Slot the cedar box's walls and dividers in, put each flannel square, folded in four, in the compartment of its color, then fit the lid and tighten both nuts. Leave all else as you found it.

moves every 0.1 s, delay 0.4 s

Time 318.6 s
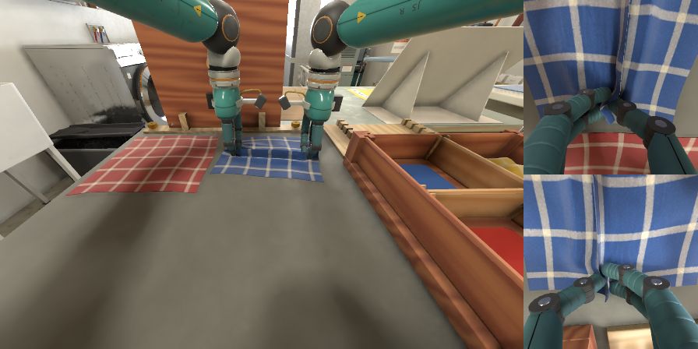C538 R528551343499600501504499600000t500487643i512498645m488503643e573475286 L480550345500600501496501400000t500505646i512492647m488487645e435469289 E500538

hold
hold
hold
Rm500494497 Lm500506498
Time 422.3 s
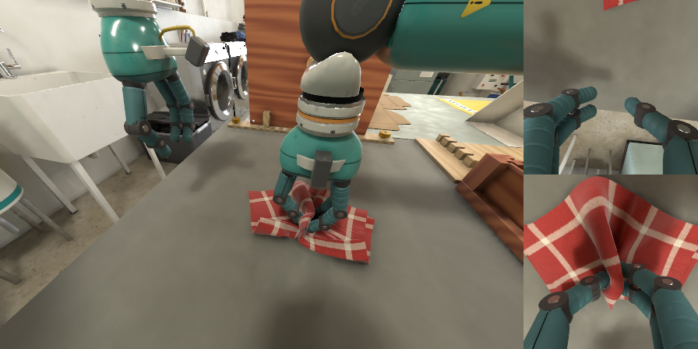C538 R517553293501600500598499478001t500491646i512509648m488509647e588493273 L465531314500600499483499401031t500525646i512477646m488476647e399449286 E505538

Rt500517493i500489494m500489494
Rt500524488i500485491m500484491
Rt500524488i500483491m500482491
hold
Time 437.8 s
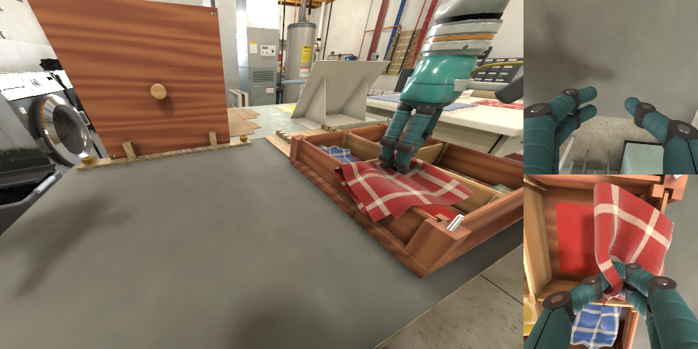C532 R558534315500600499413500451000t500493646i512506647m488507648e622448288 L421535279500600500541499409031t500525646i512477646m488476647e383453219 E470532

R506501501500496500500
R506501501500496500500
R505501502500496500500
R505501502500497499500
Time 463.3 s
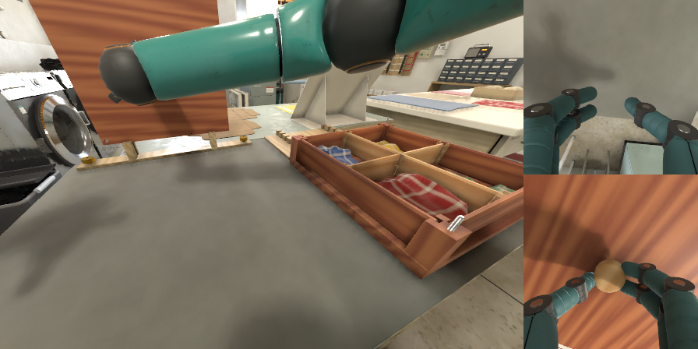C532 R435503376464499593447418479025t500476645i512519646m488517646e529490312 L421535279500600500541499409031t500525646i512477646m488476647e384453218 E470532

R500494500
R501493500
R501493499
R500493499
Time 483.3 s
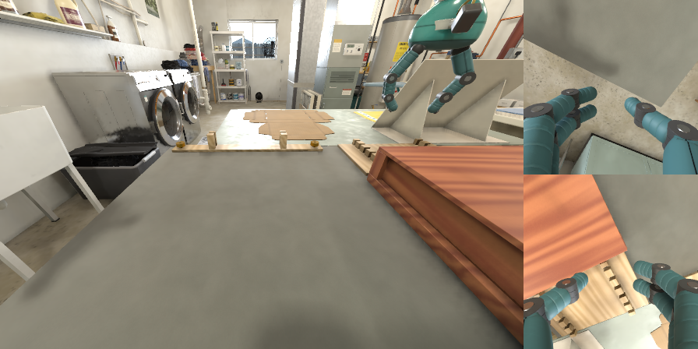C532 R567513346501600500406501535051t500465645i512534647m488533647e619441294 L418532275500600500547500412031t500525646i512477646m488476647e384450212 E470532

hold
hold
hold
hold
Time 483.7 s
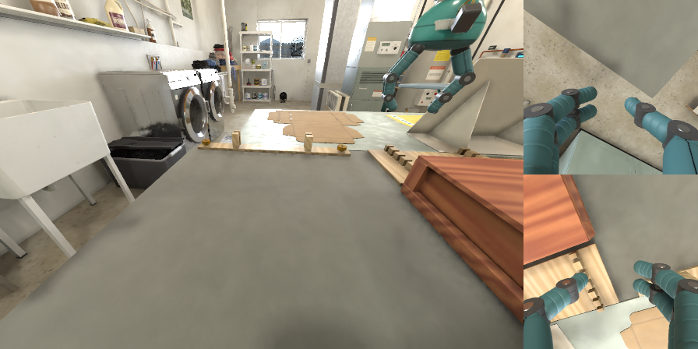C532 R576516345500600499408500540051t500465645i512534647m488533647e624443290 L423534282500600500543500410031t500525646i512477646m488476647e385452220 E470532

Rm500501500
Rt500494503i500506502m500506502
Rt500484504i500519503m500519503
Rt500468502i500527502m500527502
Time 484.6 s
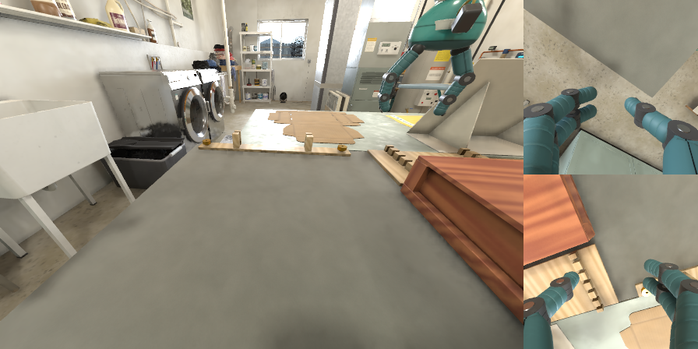C532 R576516345500600500408500540098t500441649i512556650m488556650e625443290 L423534282500600500542499409031t500525646i512477646m488476647e386453221 E470532

R500500501t500504500i500496500m500497500
R499503506500499500500t500512500i500488500m500489500
R497505513500497500500i500488500m500489500
R495508521500496500500t500509499i500489499m500490499
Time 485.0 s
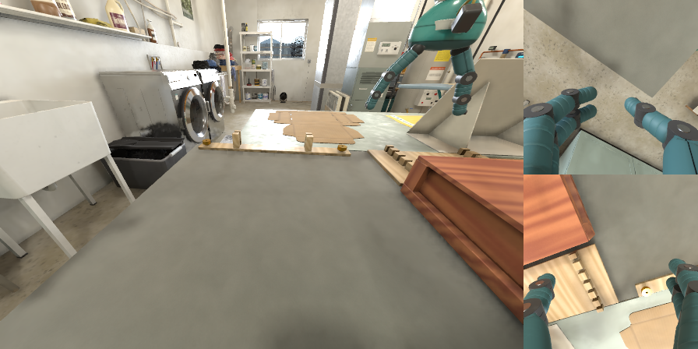C532 R576516345500600500408500540126t500425646i512574647m488573647e625443290 L423534282500600500542499409031t500525646i512477646m488476647e386452221 E470532

R494510526500496500500t500507499i500489499m500490499
R493511528500495500500t500506500i500489500m500490500
R493511528500495499500t500506500i500487500m500488500
R494511528500495499500t500507500i500487500m500488500
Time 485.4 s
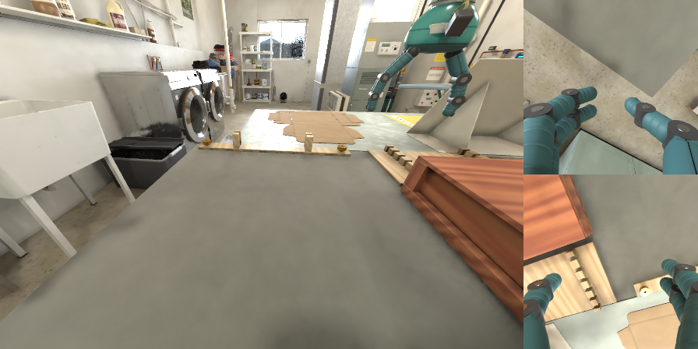C532 R575517349500600499407500537108t500436646i512561647m488562647e624450294 L423535282500600500542500409031t500525646i512477646m488476647e386453221 E470532

R495510528501495500500t500508500i500488500m500489500
R495511527501495500500t500508500i500488500m500488500
R494513526500495500500t500508500i500488500m500488500
R494515525501495500500t500509500i500495500m500488500
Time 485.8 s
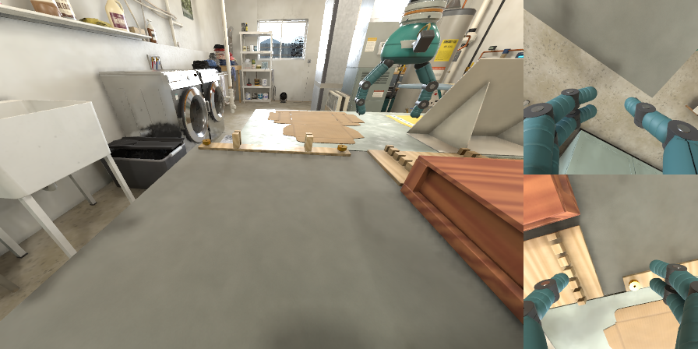C532 R573522361500600499405500530087t500444646i512547646m488549647e617463304 L423534282500600500542500409031t500525646i512477646m488476647e386452221 E470532

R495518523501495499500t500509500i500495500m500495500
R495522521501495499500t500510500m500496500
R495523519501495500500t500511500
R497522516500496500500t500505499i500495499m500493499
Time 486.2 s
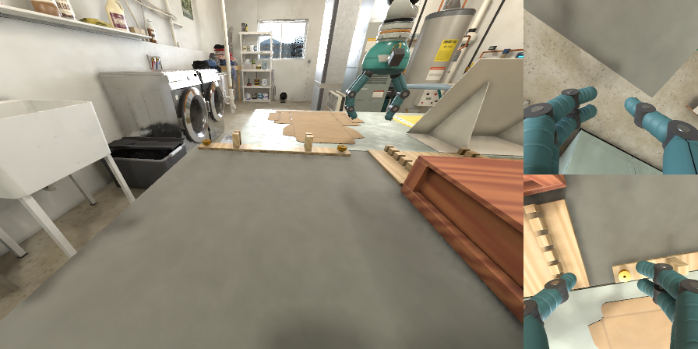C532 R570527373499600498403500523062t500454646i512533646m488535647e609471311 L423534282500600500542500409031t500525646i512477646m488476647e386452221 E470532

R498519514500496500500t500503500i500499500m500499500
R499515512501497500500t500506499i500497500m500496499
R499510508501498500500t500503500i500501500m500502500
R499505504t500501500i500501500
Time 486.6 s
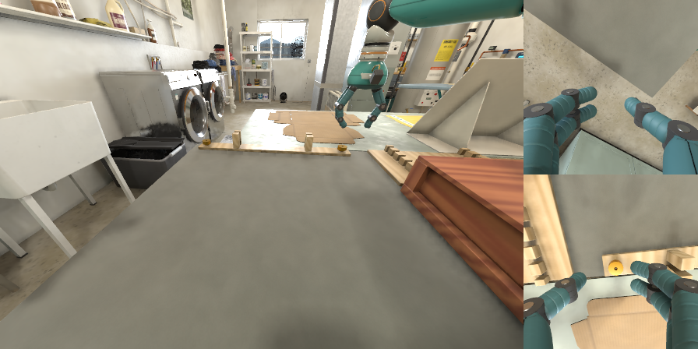C532 R568537382500600499401500516046t500467646i512530646m488530647e600477316 L423534282500600500542499409031t500525646i512477646m488476647e386452221 E470532

hold
hold
hold
hold
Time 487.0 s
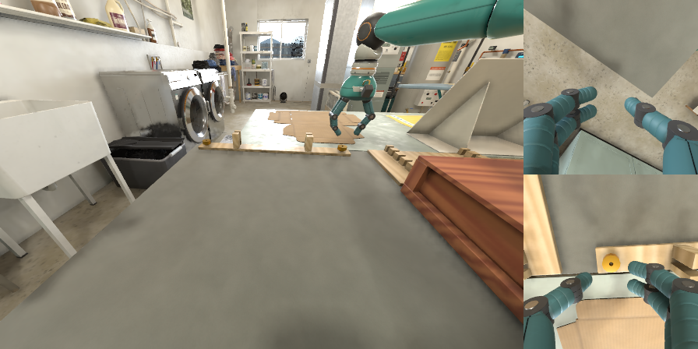C532 R568543387500600499401500512040t500471645i512528646m488527646e595480318 L423534282500600500542500409031t500525646i512477646m488476647e386452221 E470532

R500502500
R500504501
R500506501
R500506500
R500506499
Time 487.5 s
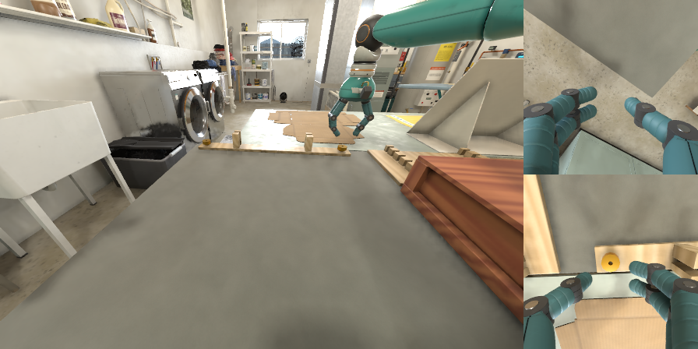C532 R568543387500600499401500512041t500470645i512529646m488529646e596480318 L423534282500600500542499409031t500525646i512477646m488476647e386452221 E470532

R500505500
R500505500
R500506500
R499506500
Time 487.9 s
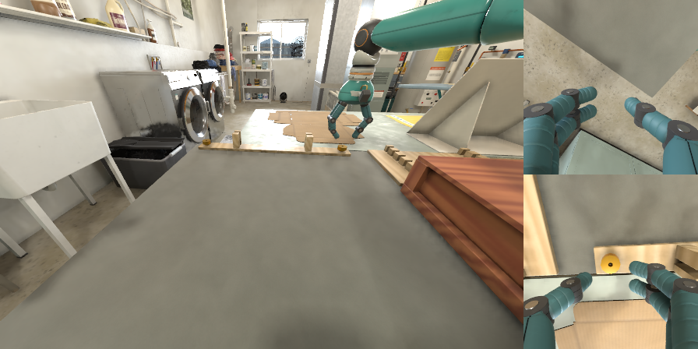C532 R568545387500600499401500512041t500470645i512529646m488529646e595481318 L423535282500600500542499409031t500525646i512477646m488476647e386452221 E470532

R500506500
R500506499
R500505499
R500505500
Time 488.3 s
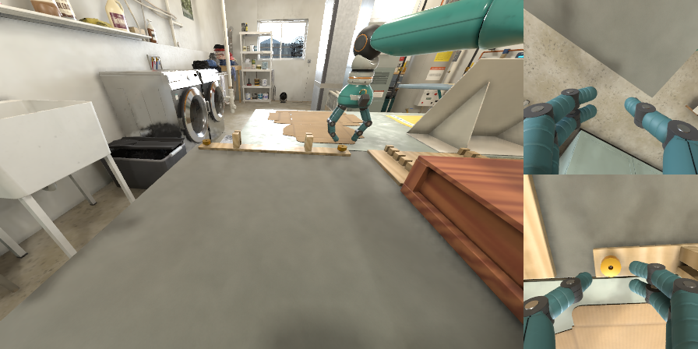C532 R568548387500600499401500512041t500470645i512529646m488529646e595483318 L423534282500600500542499409031t500525646i512477646m488476647e386452221 E470532

R501505500
R501506500
R500506500
R500505500
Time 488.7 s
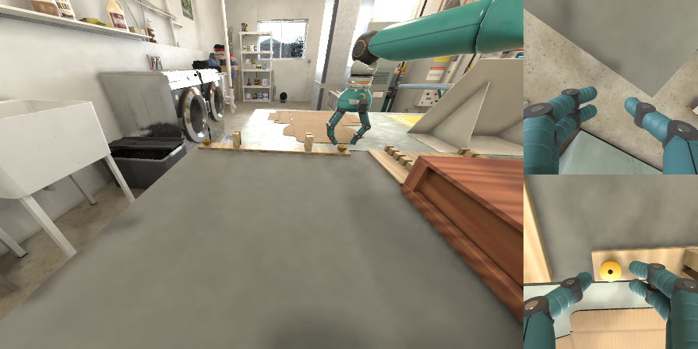C532 R568550387500600499401500512041t500470645i512529646m488529646e594484317 L423534282500600500542499409031t500525646i512477646m488476647e386452221 E470532

R500505500
R500505500
hold
R500501500
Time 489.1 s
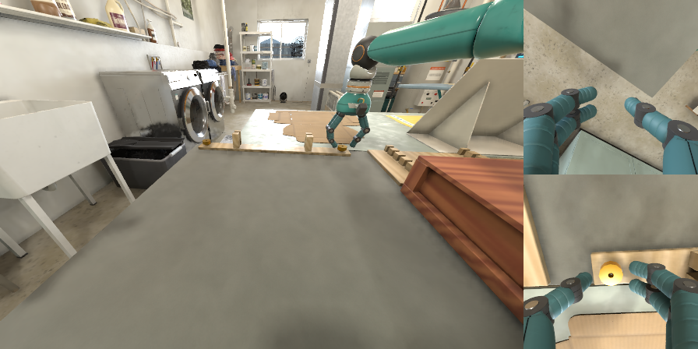C532 R568553387500600499401500512041t500470645i512529646m488529646e594485317 L423534282500600500542499409031t500525646i512477646m488476647e386452221 E470532

hold
hold
Rt500505500i500496500m500495500
hold
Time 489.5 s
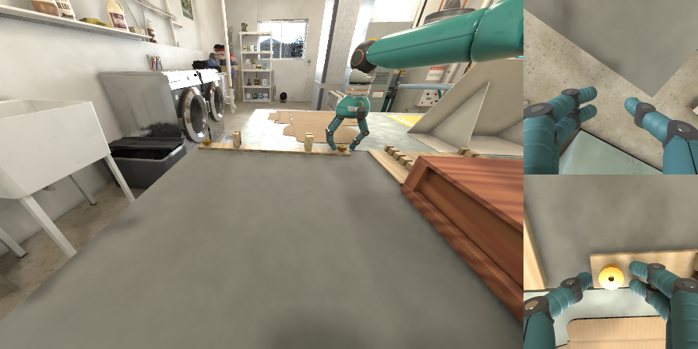C532 R568554387500600499401500512041t500470645i512529646m488529646e594485317 L423534282500600500542499409031t500525646i512477646m488476647e386452221 E470532

Rt500505500i500496500
Rt500505500i500496500m500496500
Rt500505500i500496500m500496500
Rt500505500i500496500m500496500
Rt500505500i500496500m500496500
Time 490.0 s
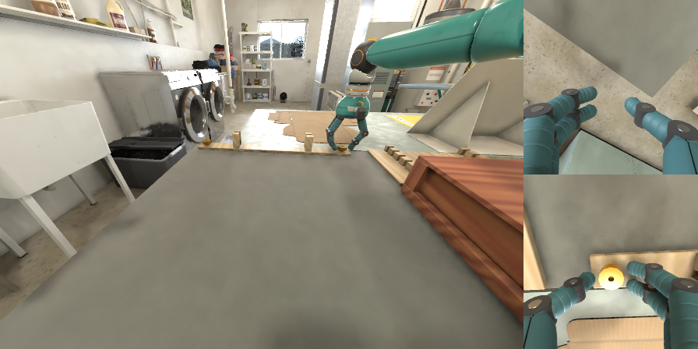C532 R568554387500600499401500512033t500475645i512525646m488524646e594486317 L423534282500600500542499409031t500525646i512477646m488476647e386452221 E470532

Rt500499500i500496500m500496500
Rt500499500i500496500m500496500
Rt500502499i500501500m500499500
Rt500508498i500499499m500498499
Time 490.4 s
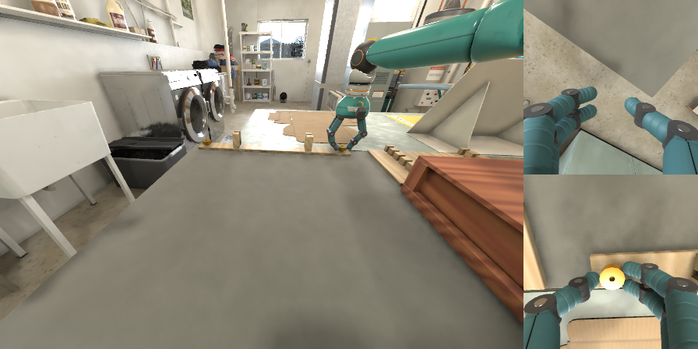C532 R568554387500600499401500512023t500480646i512520646m488520646e594485317 L423534282500600500542499409031t500525646i512477646m488476647e386452221 E470532

Rt500512496i500495498m500496498
Rt500512496i500493498m500493498
Ri500493498
Rm500492498
Ri500493498
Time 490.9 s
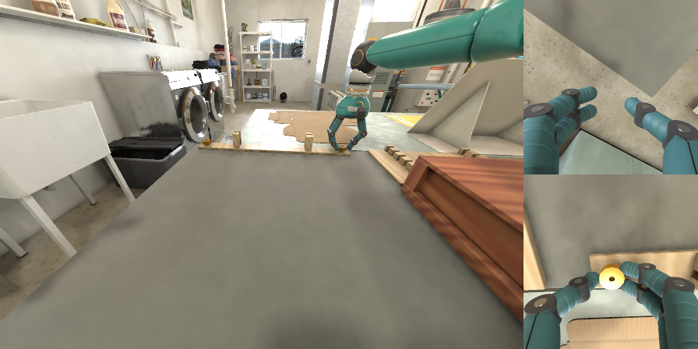C532 R568554387500600499401500512022t500480645i512519646m488519646e594485317 L423534282500600500542499409031t500525646i512477646m488476647e386452221 E470532

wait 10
R500491500
R500481500
R505471499
R512468495e516480496
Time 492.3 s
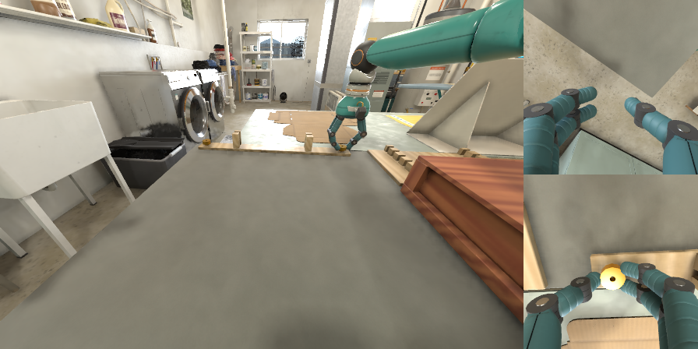C532 R568554387500600499401500512020t500481645i512519646m488518646e594485317 L423534282500600500542499409031t500525646i512477646m488476647e386452221 E470532

R520473490
R526480485
R529484482
R531486482
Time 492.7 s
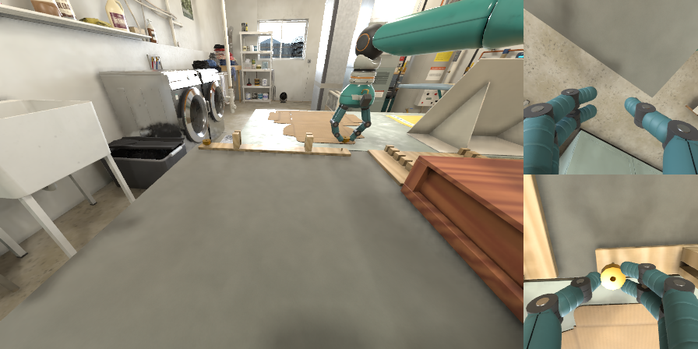C532 R570543386500600499401500512020t500481645i512519646m488518647e598479316 L423534282500600500542499409031t500525646i512477646m488476647e386452221 E470532

R530487481
R530486479
R530486479
R530486481
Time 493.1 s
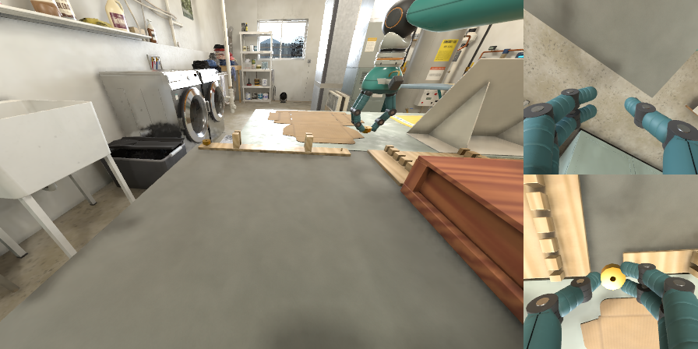C532 R582536378500600500401500512020t500481645i512519646m488518647e611472309 L423535282500600500542499409031t500525646i512477646m488476647e386453221 E470532

R530487481
R530487481
R530487481
R531487480
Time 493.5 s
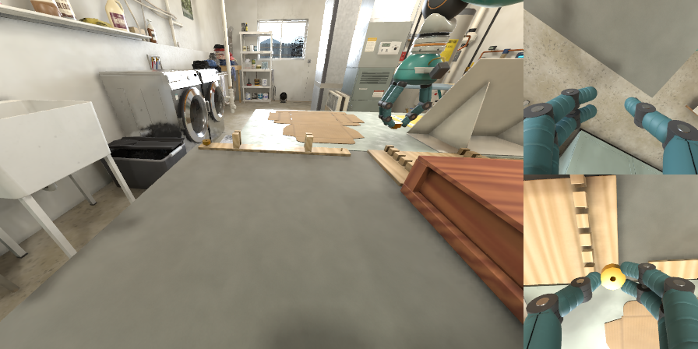C532 R596530369500600500401500512020t500481645i512519646m488518647e621462300 L423535282500600500542499409031t500525646i512477646m488476647e386453221 E470532

R532489480
R532491480
R533494480
R533497479
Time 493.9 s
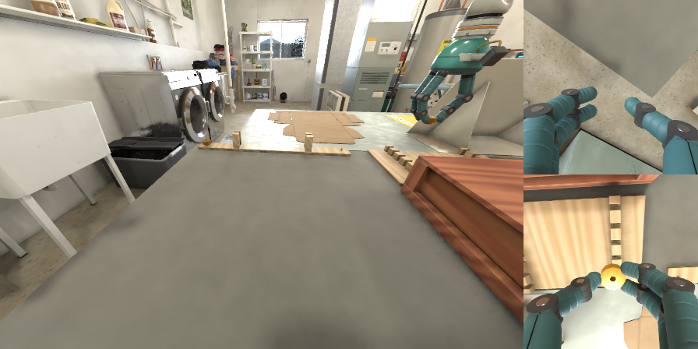C532 R609524361500600499401500512020t500481645i512519646m488518647e626447290 L423535282500600500542499409031t500525646i512477646m488476647e386453221 E470532

R532499479
R532499479
R532499479t500510497m500492497
R532499479
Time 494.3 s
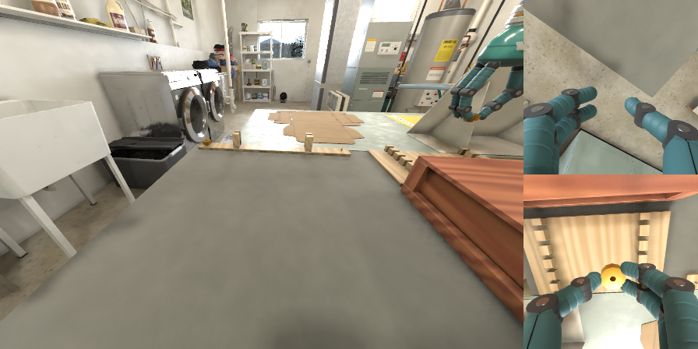C532 R623522351500600499401500512020t500481645i512519646m488518647e623432283 L423535282500600500542499409031t500525646i512477646m488476647e386453221 E470532

R533500479
R532500480
R532500480
R532500479
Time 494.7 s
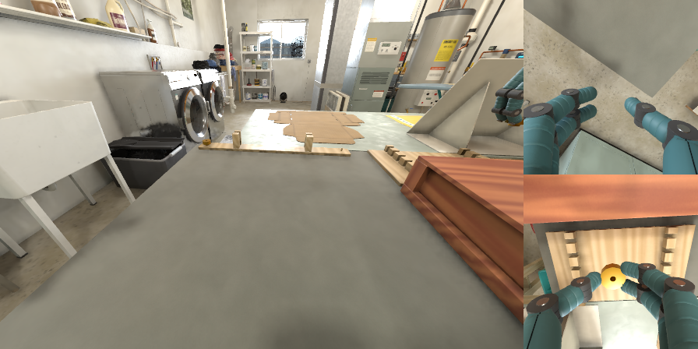C532 R638521342500600499401500512020t500481645i512519646m488518646e622426279 L423535282500600500542499409031t500525646i512477646m488476647e386453221 E470532

R533499480
R532499481e508504490
R529500482e511506488
R524501483e508506490
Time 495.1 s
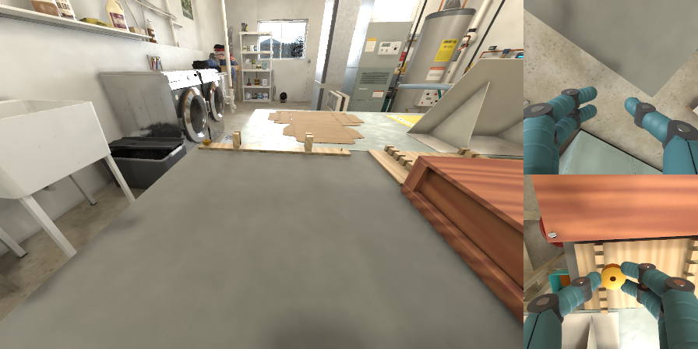C532 R652521333500600499401500512020t500481645i512519646m488518646e623425275 L423535282500600500542499409031t500525646i512477646m488476647e386453221 E470532

R520500486e506504492
R514500490e504504494
R507499495
R502500498
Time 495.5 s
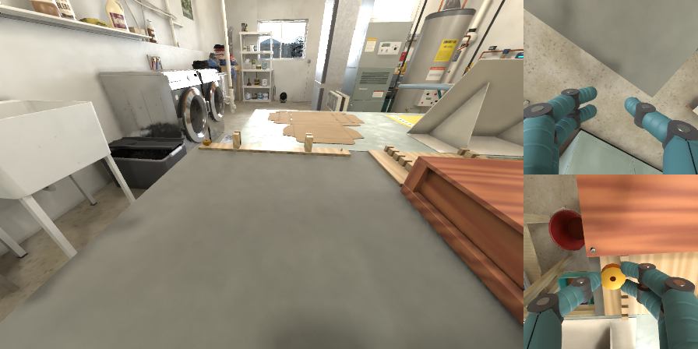C532 R664521325500600499401500512020t500481645i512519646m488518646e627427271 L423535282500600500542500409031t500525646i512477646m488476647e386453221 E470532

hold
hold
hold
R500503500
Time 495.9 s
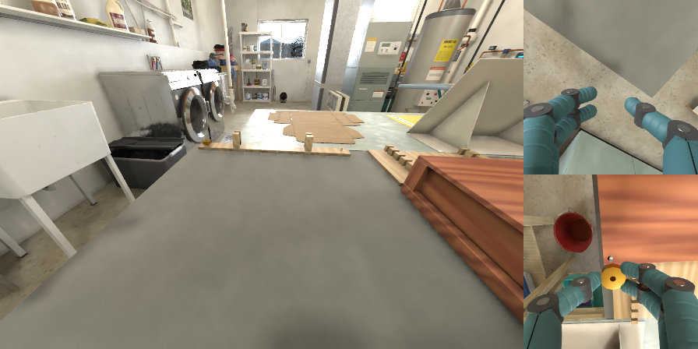C532 R668521322500600499401500511020t500481645i512519646m488518646e628428269 L423535282500600500542499409031t500525646i512477646m488476647e386453221 E470532

R500505499
R500506499
R500507499
R500508499
R501509499
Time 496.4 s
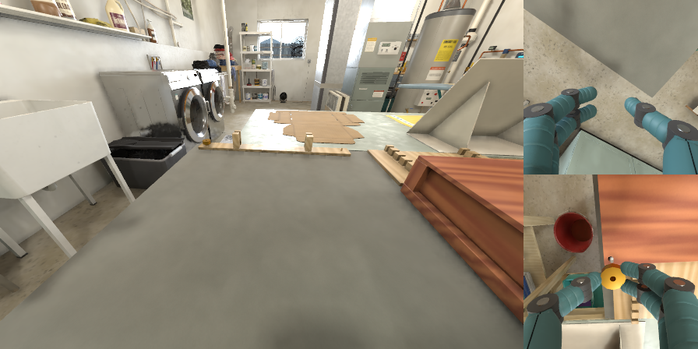C532 R668522322500600499401500512020t500481645i512519646m488518646e628428269 L423534282500600500542499409031t500525646i512477646m488476647e386452221 E470532

R501509499
R500508500
R499506500
R499505500
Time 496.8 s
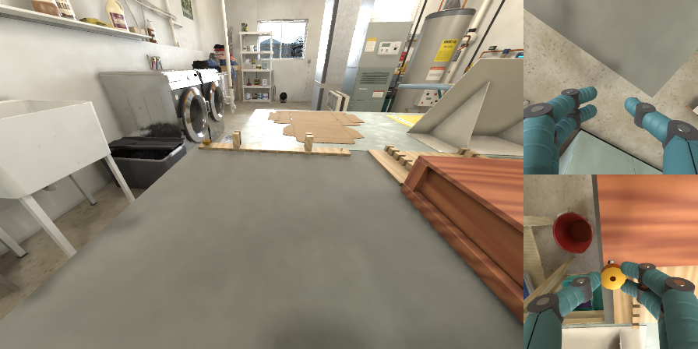C532 R668526321500600499401500511020t500481645i512519646m488518646e629430270 L423534282500600500542499409031t500525646i512477646m488476647e386452221 E470532

hold
hold
hold
hold
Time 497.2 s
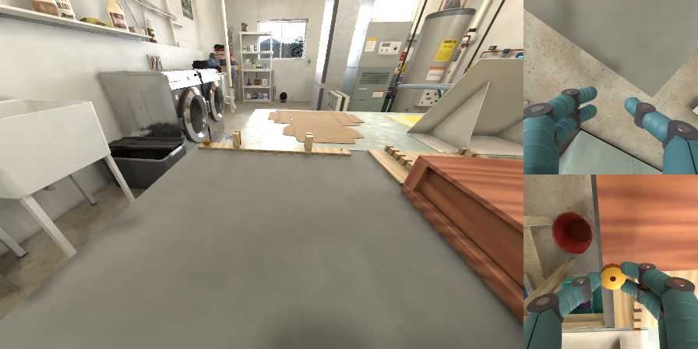C532 R668529321500600499401500511020t500481645i512519646m488518646e629431271 L423534282500600500542499409031t500525646i512477646m488476647e386452221 E470532

R501500500
R501501499
hold
R500501500
hold
R500501500
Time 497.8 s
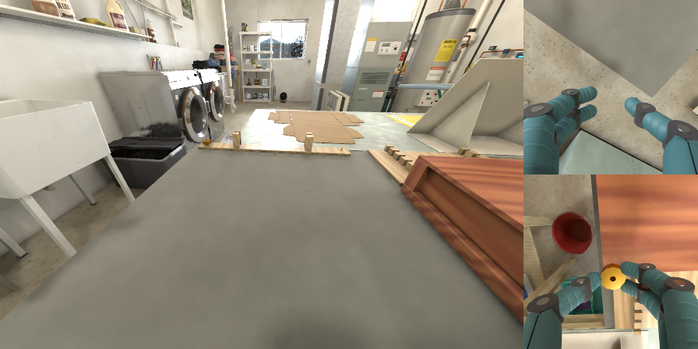C532 R668529321500600499401500512020t500481645i512519646m488518646e629431272 L423534282500600500542499409031t500525646i512477646m488476647e386452221 E470532

R500501500
R500501500
R500501500
R500501500
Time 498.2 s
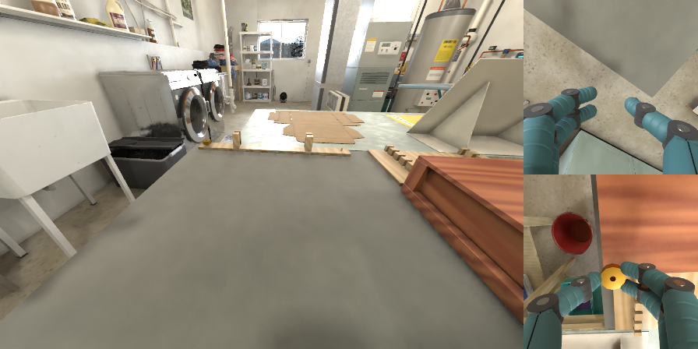C532 R669530321500600499401500512020t500481645i512519646m488518646e629431272 L423534282500600500542499409031t500525646i512477646m488476647e386452221 E470532

R500501500
R500502500
hold
R500502499
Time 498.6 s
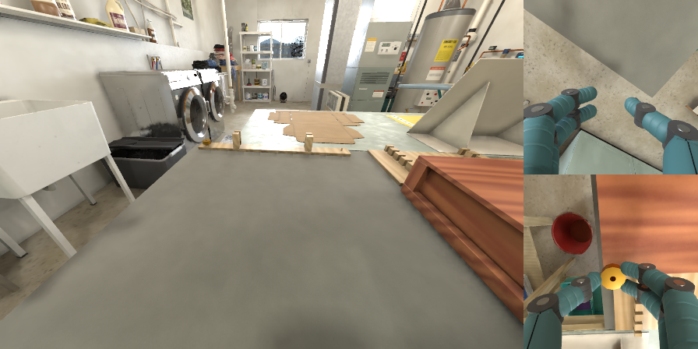C532 R668530321500600499401500512020t500481645i512519646m488518646e629431272 L423534282500600500542499409031t500525646i512477646m488476647e386452221 E470532

hold
R500501499
hold
R500501500
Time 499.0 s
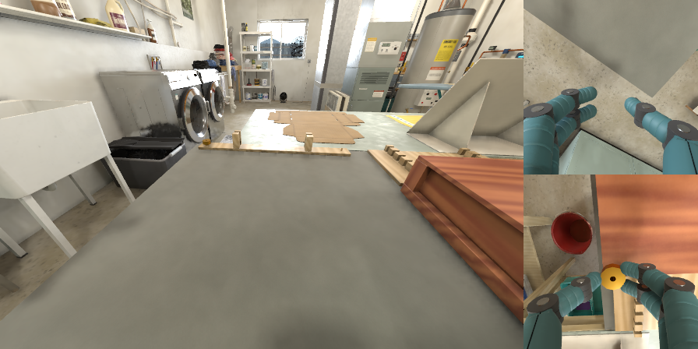C532 R668531321500600499401500512020t500481645i512519646m488518646e629432272 L423534282500600500542499409031t500525646i512477646m488476647e386452221 E470532

hold
hold
hold
hold
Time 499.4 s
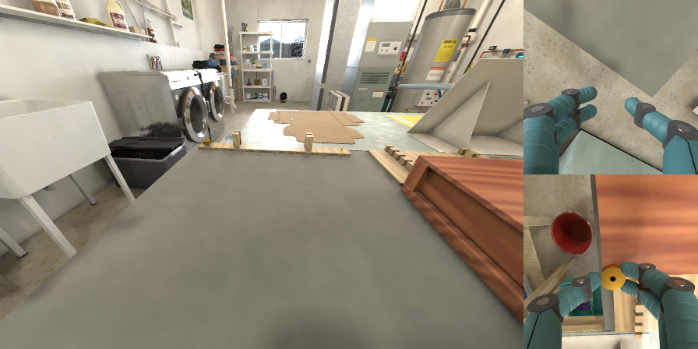C532 R668531321500600499401500512020t500481645i512519646m488518646e629432272 L423534282500600500542499409031t500525646i512477646m488476647e386452221 E470532

R501501499
hold
R500501499
R500501499
hold
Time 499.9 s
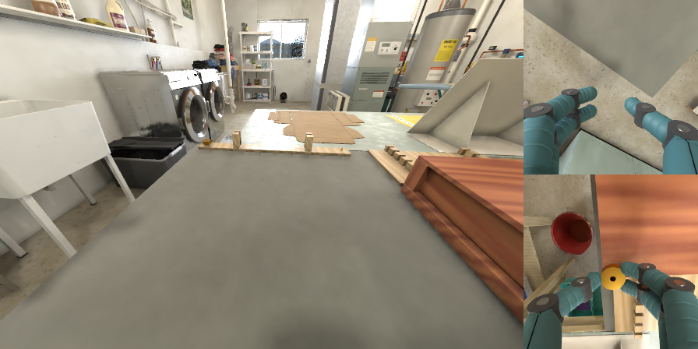C532 R669531321500600499401500512020t500482645i512519646m488518646e629432272 L423534282500600500542499409031t500525646i512477646m488476647e386452221 E470532

R500501500500504500500
R500501499500512500500
R500501499500518500500
R500500499500520500500
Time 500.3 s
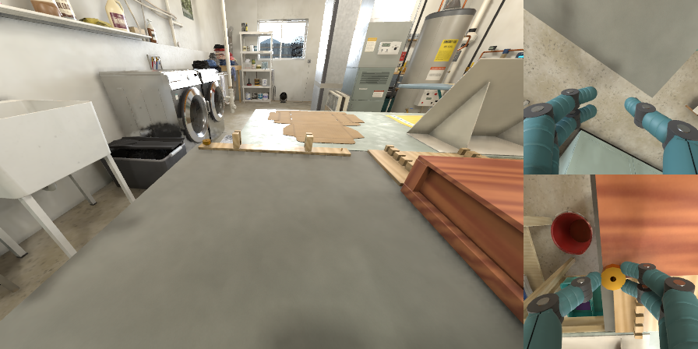C532 R669532321500600499401500512020t500482645i512519646m488519646e629432272 L423534282500600500542499409031t500525646i512477646m488476647e386452221 E470532

R500500499500520500500
R500501499500520500500
R500501499500519500500t500509497m500491497
R500501499500519500500
